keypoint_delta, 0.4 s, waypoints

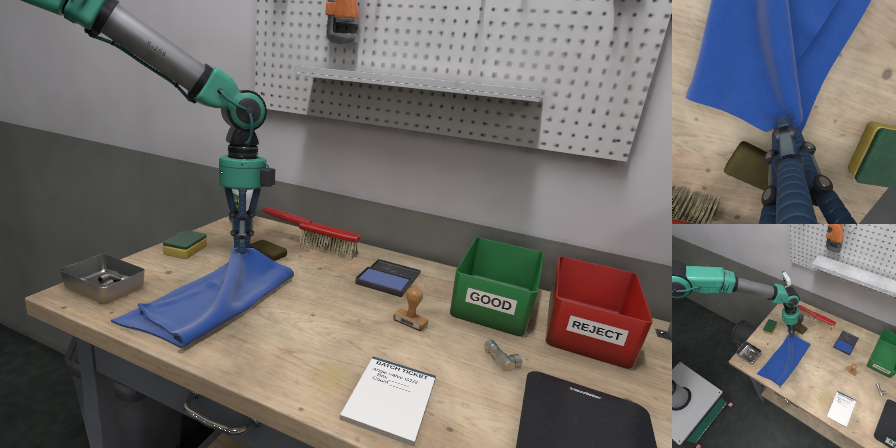R -177 415 962, 2 100 -9, -77 -4 -64, 7. Camera 468, 3 34 94, 100 -8 0

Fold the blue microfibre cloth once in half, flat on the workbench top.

R485515504495500501505500503
